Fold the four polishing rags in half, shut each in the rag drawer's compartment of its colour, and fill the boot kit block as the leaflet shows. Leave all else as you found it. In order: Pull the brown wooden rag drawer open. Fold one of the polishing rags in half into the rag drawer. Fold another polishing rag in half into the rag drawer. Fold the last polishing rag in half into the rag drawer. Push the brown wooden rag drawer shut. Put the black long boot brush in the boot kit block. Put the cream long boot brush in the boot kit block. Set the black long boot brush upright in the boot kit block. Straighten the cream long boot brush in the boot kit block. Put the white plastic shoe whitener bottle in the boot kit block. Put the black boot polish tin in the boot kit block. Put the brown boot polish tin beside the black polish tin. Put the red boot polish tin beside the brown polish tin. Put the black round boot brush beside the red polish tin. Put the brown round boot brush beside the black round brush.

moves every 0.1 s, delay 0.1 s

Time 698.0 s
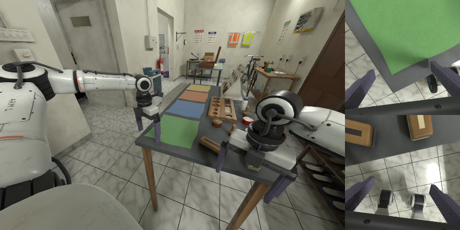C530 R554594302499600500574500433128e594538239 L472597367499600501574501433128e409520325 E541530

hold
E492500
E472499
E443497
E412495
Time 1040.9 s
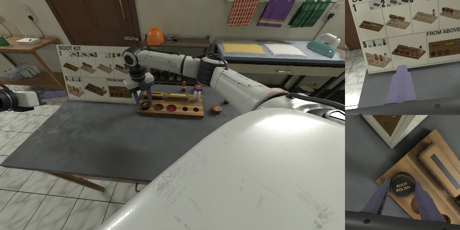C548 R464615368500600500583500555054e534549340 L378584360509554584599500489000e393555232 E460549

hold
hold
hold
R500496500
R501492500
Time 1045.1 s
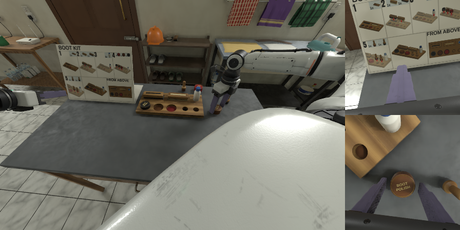C548 R564616361500600500584500554074e614532307 L378583360509554584599500489000e393555232 E460549

R500500500500500500460
R500500500500500500490
R500500500500500500490
R500499500500500500490
hold
hold
R500500500
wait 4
R500496500
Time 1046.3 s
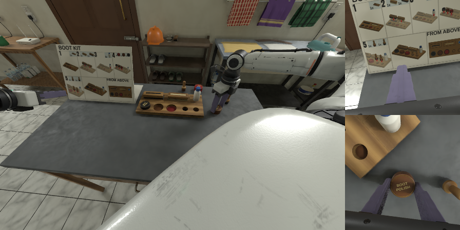C548 R564616361500600500584500555054e614532307 L378583360509554584599500489000e393555232 E460549

R499492500
R497487499
R495484498
R489482498
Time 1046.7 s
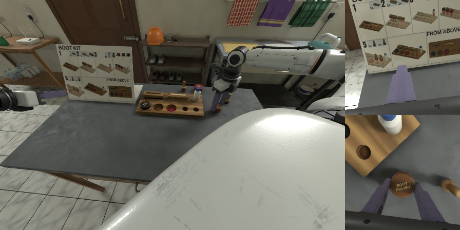C548 R563611360500600500584500555054e614531307 L378583360509554584599500489000e393555232 E460549

R483481499
R476482499
R470485499
R464489498
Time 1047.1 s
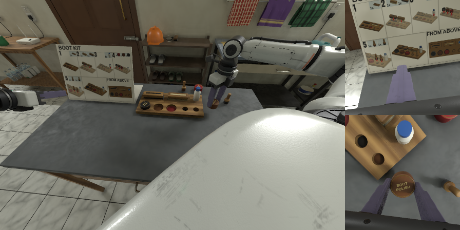C548 R553603360500600500584500555054e611534312 L378583360509554584599500489000e393555232 E460549

R460493499
R457496500e474509526
R455498500e471507527
R455499501e468507525
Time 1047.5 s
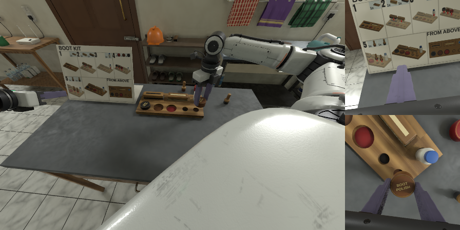C548 R534602360500600500584500555054e599539324 L378584360509554584599500489000e393555232 E460549

R455499502e465508524
R455500503e463507522
R455501505
R455501505
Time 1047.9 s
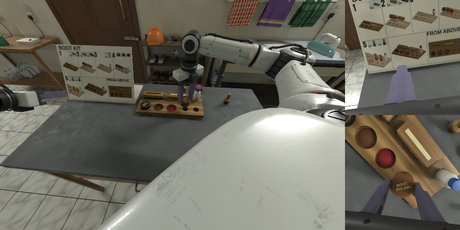C548 R514602362500600500584500555054e583542334 L378583360509554584599500489000e393555232 E460549

R456502505
R457503505
R459505505
R464507504
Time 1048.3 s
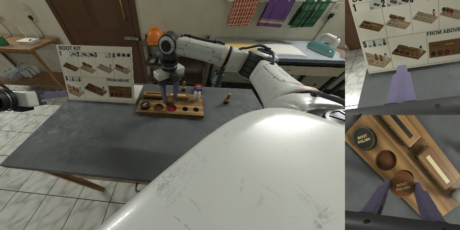C548 R495603365500600499584500555054e565544340 L378584360509554584599500489000e393555232 E460549

R470509503
R477509502
R483509502
R489508502
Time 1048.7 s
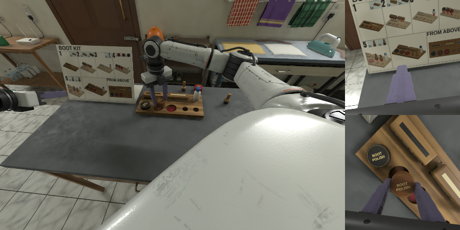C548 R484607366500600500584500555054e555546341 L378584360509554584599500489000e393555232 E460549

R494506501
hold
hold
R500500499
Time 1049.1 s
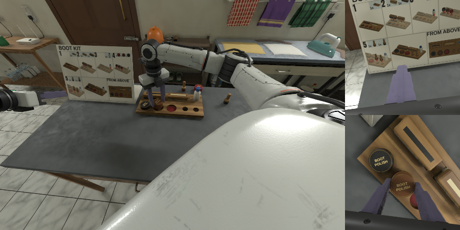C548 R483609366500600500584500555054e553547341 L378583360509554584599500489000e393555232 E460549

hold
R500500500
R500501500
R501502499
R501503498
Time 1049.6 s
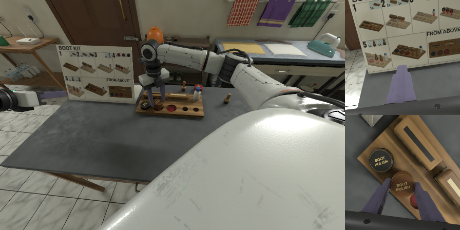C548 R482609366500600500584500555054e553547341 L378584360509554584599500489000e393555232 E460549

R501503498
R501504499
R500504500
R500503500
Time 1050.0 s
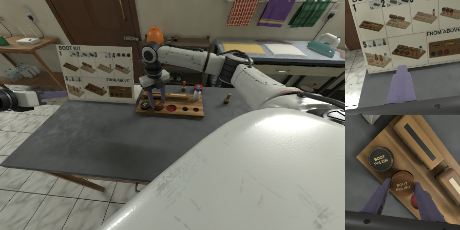C548 R483611365500600500584500555054e554548341 L378584360509554584599500489000e393555232 E460549

R500503500e501497500
R500503500
R500503500
R500504500
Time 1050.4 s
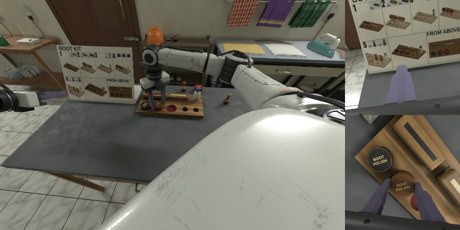C548 R483613365500600500584500555054e554548341 L378584360509554584599500489000e393555232 E460549

R499503500
R499503500
R500503500
R501503500
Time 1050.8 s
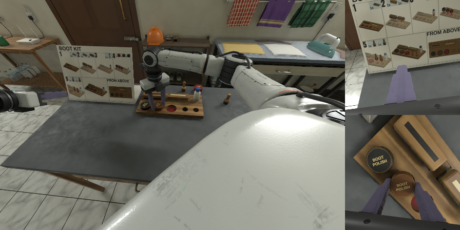C548 R483615365500600500584500555054e554549341 L378584360509554584599500489000e393555232 E460549

R501503500
R500503500
R500504500
hold
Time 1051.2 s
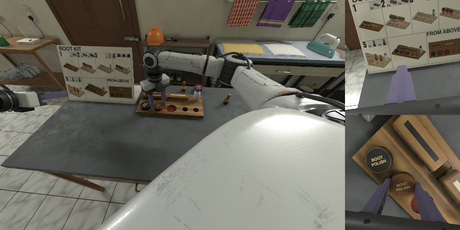C548 R483615366500600500584500555054e554549341 L378584360509554584599500489000e393555232 E460549

R500500500
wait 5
R500500500500500500514
R500500500500500500512
hold
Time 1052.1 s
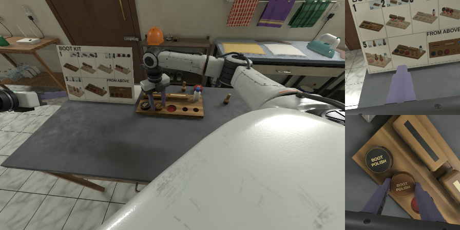C548 R483615366500600500584500555054e554549341 L378584360509554584599500489000e393555232 E460549

hold
hold
hold
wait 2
R500496500e500503501
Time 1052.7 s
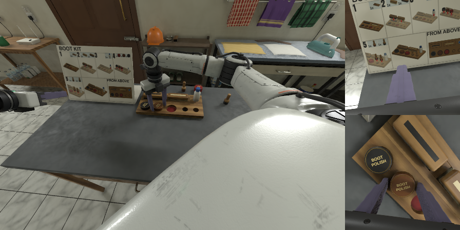C548 R483615366500600500584500555066e554549341 L378584360509554584599500489000e393555232 E460549

R500492500
R501487501
R502482502
R506480504
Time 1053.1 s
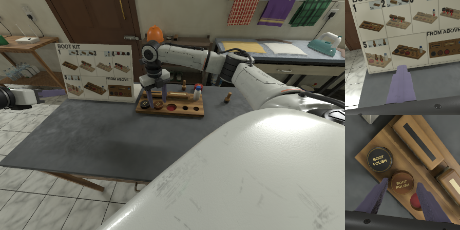C548 R483608366500600500584500555066e554546341 L378582360509554584599500489000e393554232 E460549

R511478507499500500504
R516477511
R520478515500500500503
R526482519
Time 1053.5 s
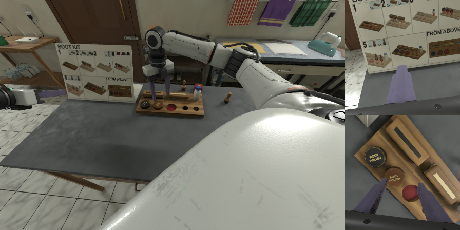C548 R490598370499600500584501555070e559542341 L378582360509554584599500489000e393554232 E460549

R529485522
R532487524
R533489524e516491498
R533491524500499499505
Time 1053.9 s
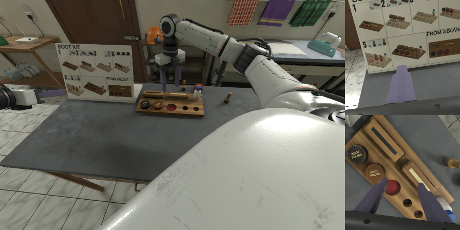C548 R504592380499600499584501555070e566539340 L378582360509554584599500489000e393554232 E460549

R533493525500499499503
R534496525
R534498525
R534501525
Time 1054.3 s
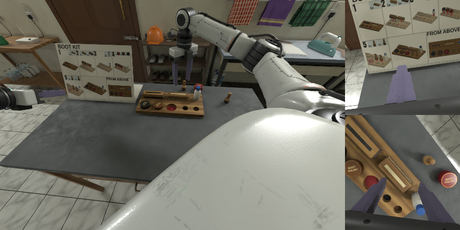C548 R519590391500600499583501556075e571538339 L378582360509554584599500489000e393554232 E460549

R534504525
R534506525
R532508525
R528512522
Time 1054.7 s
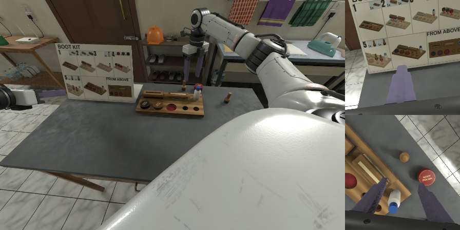C548 R534592402500600499583501556073e572538339 L378582360509554584599500489000e393554232 E460549

R524516519
R520521516500500500505e496502501
R516526513
R511529510
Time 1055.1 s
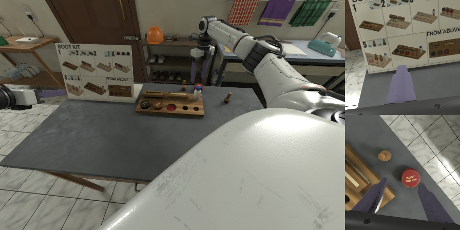C548 R544601408499600498583501556073e570539339 L378582360509554584599500489000e393554232 E460549

R506530507
R504526504501501499505
R503521502
R502514501501500500500
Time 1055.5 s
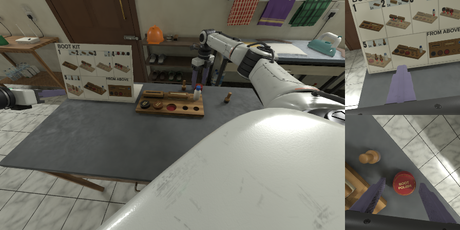C548 R546613410500600499584500555078e568543339 L378582360509554584599500489000e393554232 E460549

R501508501
R501504501
R500501501500500500503
hold
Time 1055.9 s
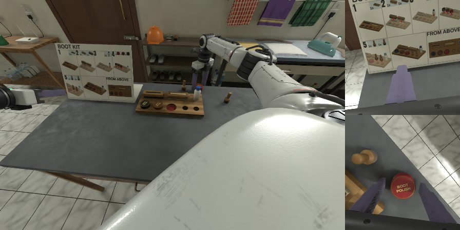C548 R547615411500600499583500555078e568544339 L378582360509554584599500489000e393554232 E460549

hold
hold
R500500500500500500496
hold
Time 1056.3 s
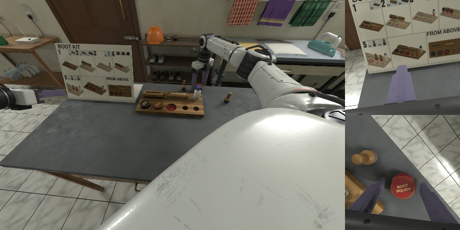C548 R546615411500600499583500555081e568544339 L378582360509554584599500489000e393554232 E460549

hold
R500500500500500500460
R500500500500500500460
R499500499500500500460
